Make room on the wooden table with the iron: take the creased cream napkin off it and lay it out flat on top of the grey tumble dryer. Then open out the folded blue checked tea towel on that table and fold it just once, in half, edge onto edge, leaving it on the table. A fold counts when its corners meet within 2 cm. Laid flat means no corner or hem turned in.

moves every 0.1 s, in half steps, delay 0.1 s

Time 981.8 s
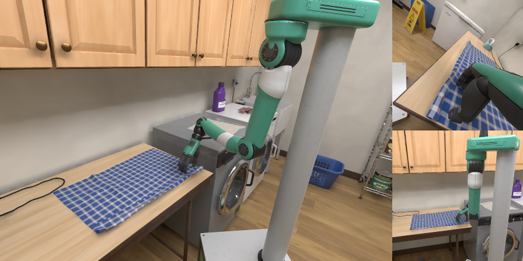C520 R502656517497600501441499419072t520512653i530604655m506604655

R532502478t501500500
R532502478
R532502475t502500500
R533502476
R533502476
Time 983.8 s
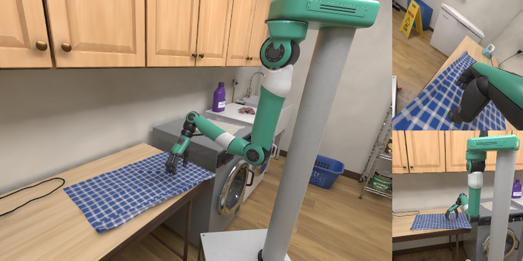C520 R482640488498600502441500419072t521512653i530604655m506604655

R440490471
R458492480
R479496491
hold
hold
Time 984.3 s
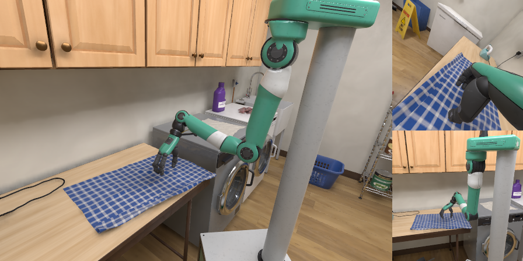C520 R472638483498600501441499419072t521512653i530604655m506604655

hold
R487500507499508501500t500503500i500498500m500497500
R474500513497516503500t500509500i500492500m500491500
R461500521497522506500t500513500i500488500m500488500
R453502527497528506500t500512500i500488500m500488500
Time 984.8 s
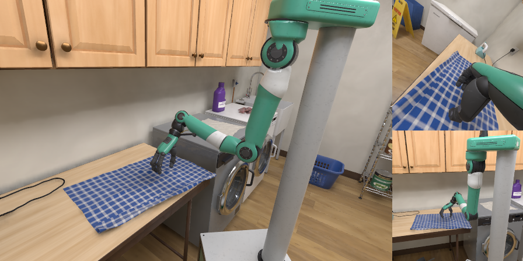C520 R467639486495600500433497426057t521519653i530597655m506596655

R448502528497534506500t500510500i500488500m500488500
R446502528496534507500t500509500i500487500m500488500
R444502530497534509500t500508500i500494500m500495500
R444502530497534509500t500503501
R446502528496534507500t501505499i500494499m500496499
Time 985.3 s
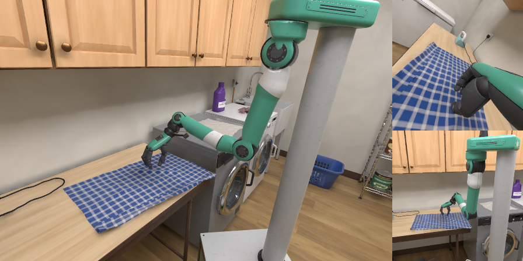C520 R451639494489599498413490452031t521532653i530583655m506583655

R446502528496534507500t500501500i500497500m500497500
R446502528497534509500t500504499i500497499m500498499
R446502528499534507500t501513497i500493498m500497499
R446502528499534507500t500501500i500499500m500499500
R444500527497536509500t500506499i500496500m500497500
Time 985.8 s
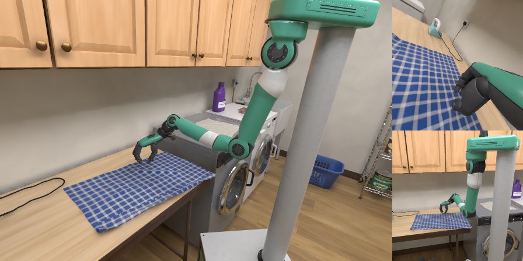C520 R436640502484599499403484483015t522541651i530576653m506579654

R444502527497536509500t499494502i500505501m500502501
R444502527497534509500
R446502528497534509500
R448504526499534507500
R451506523499530507500
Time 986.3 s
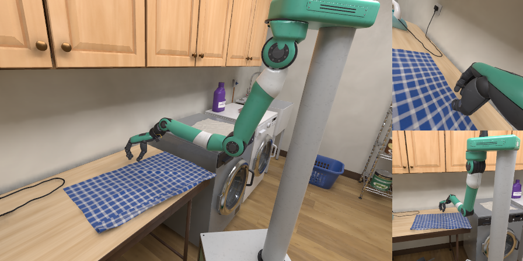C520 R421641511478597502404478516024t521536653i530580654m506581655

R458514521497524506500
R458532521500514503500
R460546520
R468544514
R480536509
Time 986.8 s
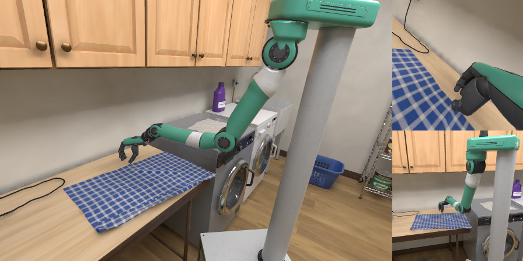C520 R410650516476597504407476527024t521536653i530581654m506581655

R490528505
R497522503
R500512500
hold
hold
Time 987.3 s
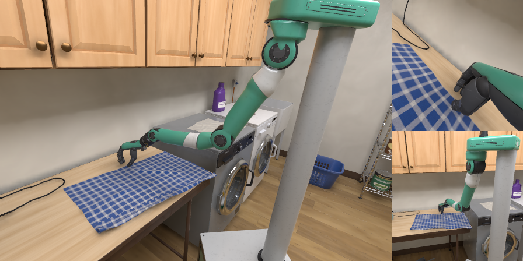C520 R408655517476597504407475527024t521536653i530580654m506581655

hold
R500500500
R500502500
R499504501
R497504500
Rt500499500
hold
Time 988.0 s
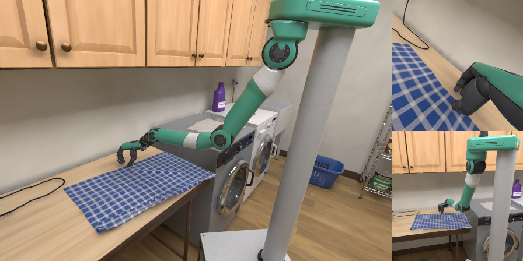C520 R408655517476597504407476527024t521536653i530580654m506581655

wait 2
R499506499
R487506499
R477504498t501499500
R470502497
R469500495
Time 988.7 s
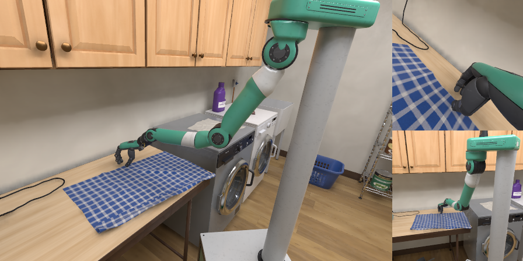C520 R404655517476597504407476527025t521535653i530580654m506581655

R467500497
R467498497
R467498497
R467498497
R466498498t500501500
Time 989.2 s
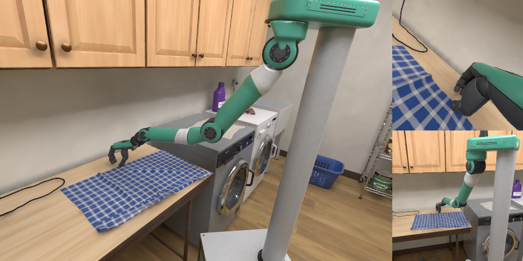C520 R394655516476597504407476527026t522534653i530581654m506581655

R467500497
R469500498
R474498498
R484498499
hold
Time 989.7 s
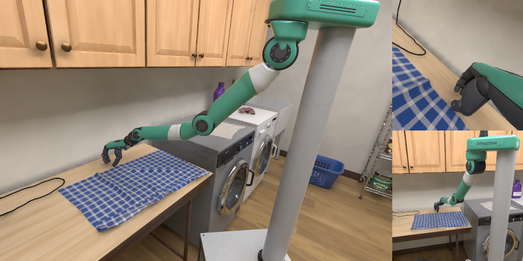C520 R387655516476597504407476527025t522535653i530580654m506581655

hold
hold
R503482500
R506462497
R511450488
R515446478499498499500
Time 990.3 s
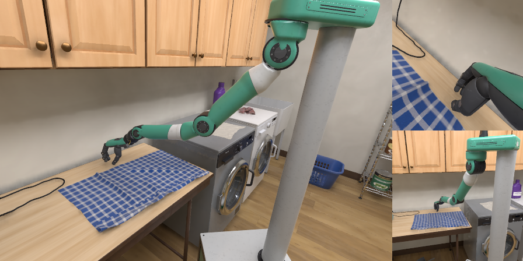C520 R388649515476597504407475527025t522535653i530580654m506581655

R519456471500488494500
R523468461501476490500
R530474451501470487500
R534474444501470487500
R536476438501470487500
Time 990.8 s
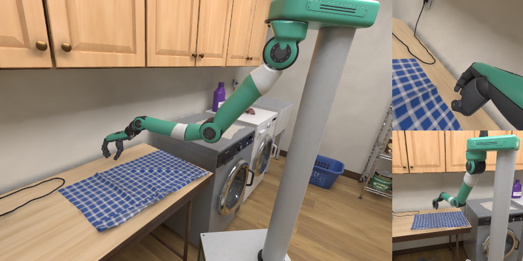C520 R395638505482598502402482510025t522535653i530581654m506581655

R536474438501470487500
R538474439501470487500
R536476438500470486500
R535476440500470486500
R532478445501472487500
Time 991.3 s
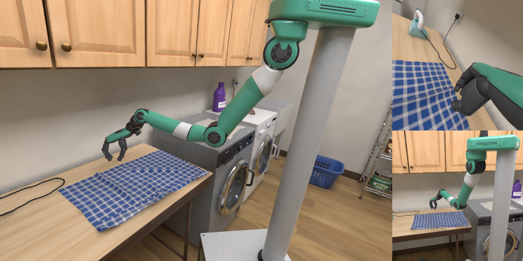C520 R405631487493600500402493482025t522535653i530581654m506581655

R524482457498478490500
R516488471498486493500
R508494486498492496500
hold
hold
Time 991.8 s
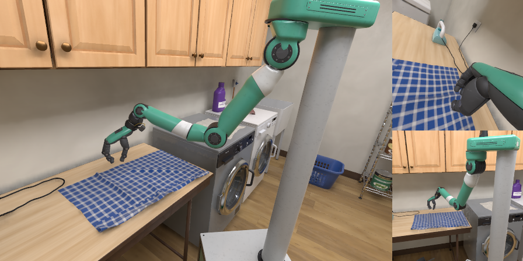C520 R411628479499600500405499467025t522535653i530581654m506581655

R500500500
R500500497
R494504483499498501500
R486510465499494504500
R480516445496492507500
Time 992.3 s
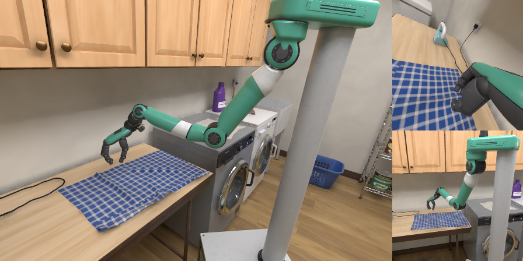C520 R409629475498600499406498465025t522535653i530581654m506581655

R474520429495490509500
R471522420493488510500
R468522417493486510500
R468522417492486512500
R469522416492486512500
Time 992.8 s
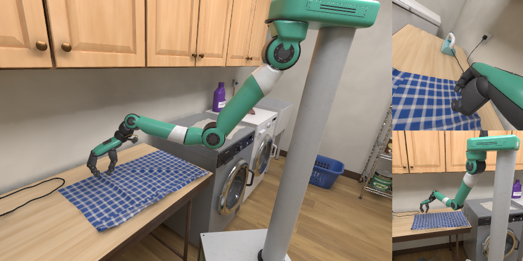C520 R400635453490599492412488455025t522535653i530581654m506581655

R469524416493488513500
R468524417493488513500
R472530424493488510500
R477536434495490509500
R483544448
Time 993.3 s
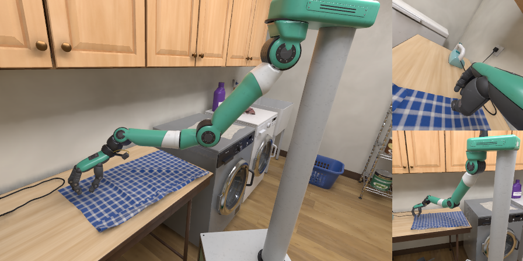C520 R392644431483597486419477446025t522535653i530581654m506581655

R486546462
R491540475
R494530486
R498524493
R501520499
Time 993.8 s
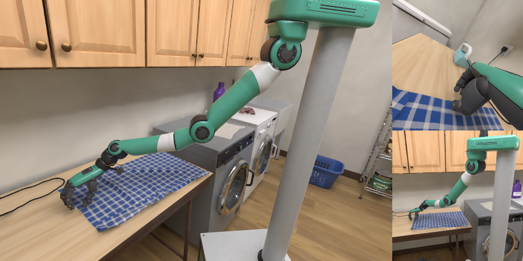C520 R389654425482597485419476446025t522535653i530581654m506581655

R501510501
hold
hold
R499502499t499499500
R493504493
R487504485
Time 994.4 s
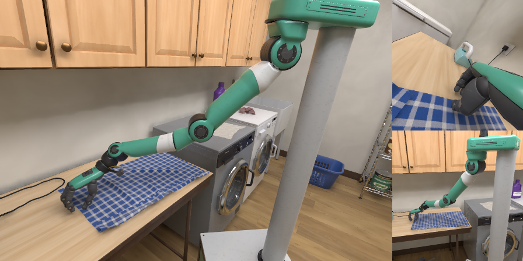C520 R389655424482597485419476446024t522536653i530581654m506581655

R485504481
R485502481t500498501
R487502482
R485502481
R487504479
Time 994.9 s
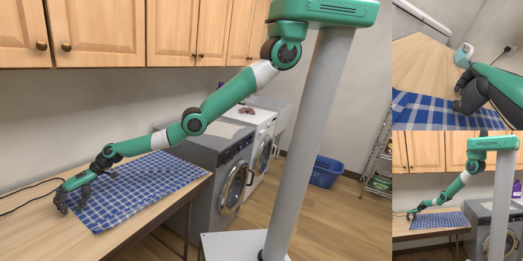C520 R384655419482597485419477446026t521534654i530581654m506581655

R490502482t501500500
hold
R500502497t501501500
hold
hold
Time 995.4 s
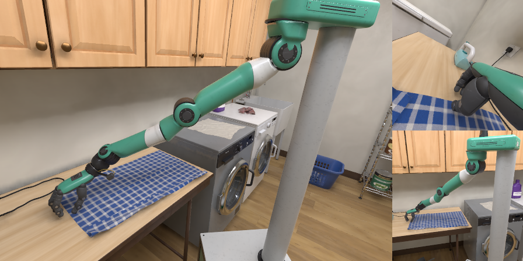C520 R382655417482597485419477446025t521535653i530581654m506581655

hold
R500490497t501498500i500503500m500503500
R501476496t501491500i500508500m500508500
R506468497t501486500i500514500m500513500
R514460497t500485500i500515500m500515500
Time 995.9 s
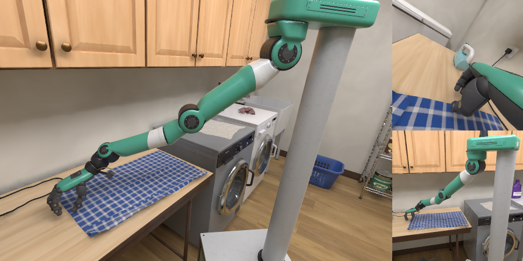C520 R383650417482597485419477446040t522527654i530588654m506588655

R525458496501496499500i500510500m500510500
R538470495505486494500
R548484493510478490500
R558494491511476488500
R563496491511474488500
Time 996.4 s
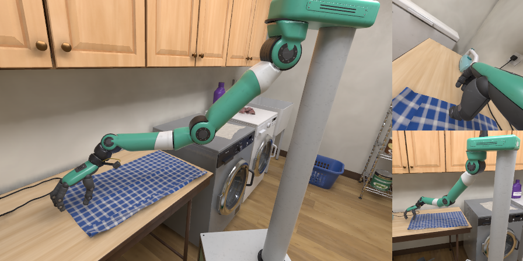C520 R395643415489599490426485434060t521518654i530598654m506598655

R569498491512472487500
R563498491511474488500
R551500493510480490500
R535500495507486493500
R517500497
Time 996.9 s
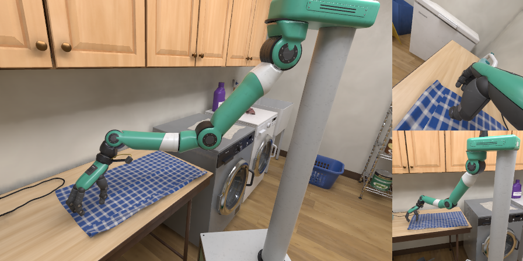C520 R410643414499600498440498420060t522518654i530598654m506598655

R504500498500498497500
R500500500
hold
R501504501
R506516503
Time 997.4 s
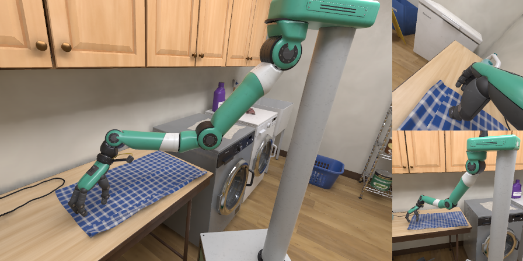C520 R411643414500600498441498419060t522518654i530598654m506598655

R510530504501500501500
R514538505
R514538505500500503500
R510532504500500503500
R508524500
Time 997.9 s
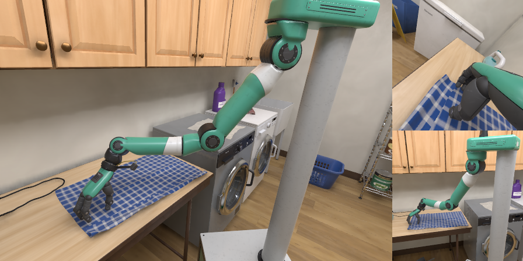C520 R414653415498600499441498419060t522518654i530598654m506598655

R506518497
R504514498
R501506499
hold
hold
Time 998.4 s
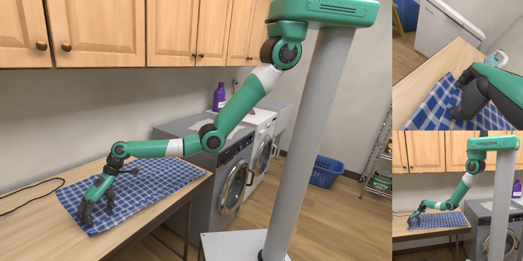C520 R415656414498600499441498419060t522518654i530598654m506598655

R513500493
R525500482
R532500478
R529500478
R531500479
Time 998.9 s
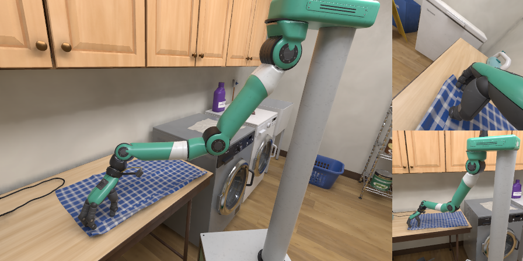C520 R421656410498600499441498419060t521518654i530598654m506598655

R532500478
R532500478
R532500478
R530500476
R531500479
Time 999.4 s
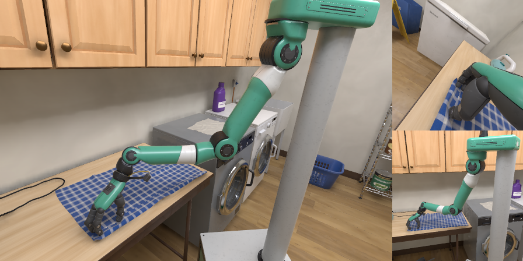C520 R430656403498600499441498419060t521518654i530598654m506598655

R531500479
R532500478
R529500478
R532502478
R532500478
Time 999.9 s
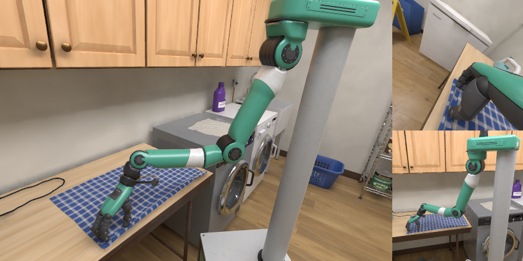C520 R438656397498600499441498419060t521518654i530598654m506598655

R531500479
R528500479
R525500482
R515500490
hold
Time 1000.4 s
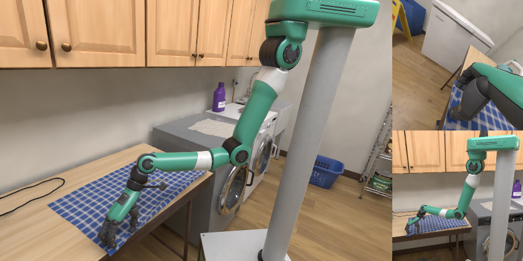C520 R445656392498600499441498419060t521518654i530598654m506598655

hold
hold
R510500493
R522500485
R526500484
R525498482
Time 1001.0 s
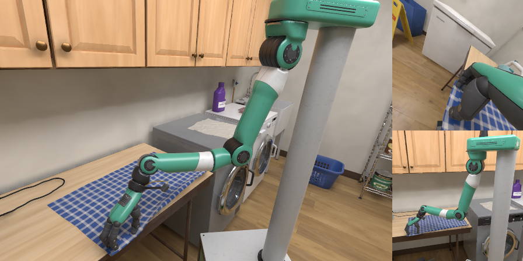C520 R448656390498600499441498419060t521518654i530598654m506598655

R524498481
R524498484
R519486488
R514472494
R509458503
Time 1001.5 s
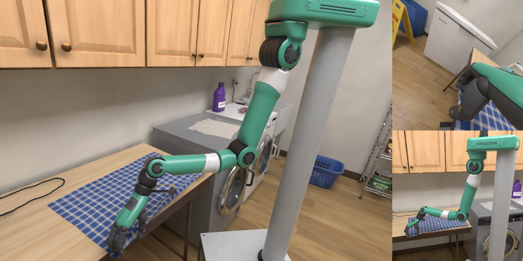C520 R454653386498600499441498419060t521518654i530598654m506598655

R502450516
R495454540
R489466564
R487474578
R485478582
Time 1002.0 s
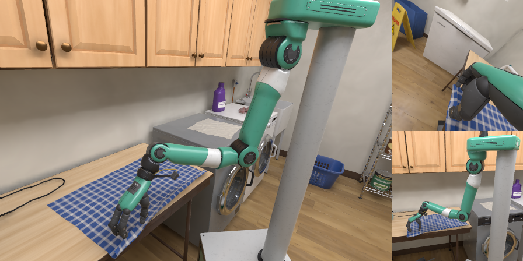C520 R454642397498600498441497419060t521518654i530598654m506598655

R485482582
R487484578
R489486564
R493490545503500500500
R496496521
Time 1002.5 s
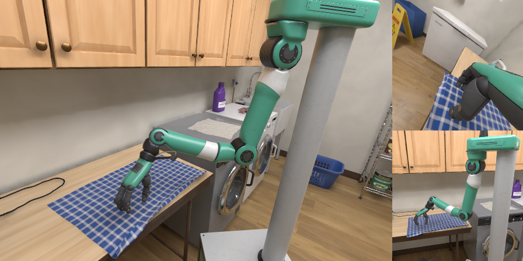C520 R451637417498600498441497419060t521518654i530598654m506598655

hold
R499500501
hold
R500500503
R503504520
R508508541
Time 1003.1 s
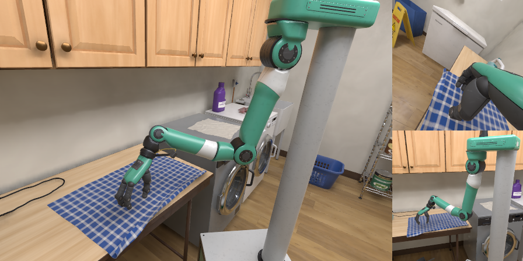C520 R450637420498600499441498419060t521518654i530598654m506598655

R512514566
R515518583
R517518590501500499500
R517520593
R517520593
